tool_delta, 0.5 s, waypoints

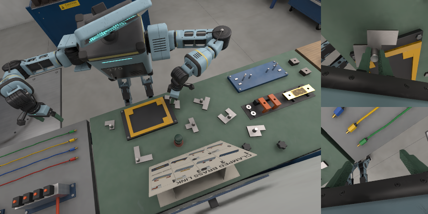R -696 744 396, 1 100 -1, -100 1 7, 110. L -10 829 534, -21 97 -8, -23 -13 -96, 17. Base. Camera 1754, -9 86 51, 99 10 0

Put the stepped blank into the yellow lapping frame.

R501501501500500500500 L420546510508519468483 B500500500
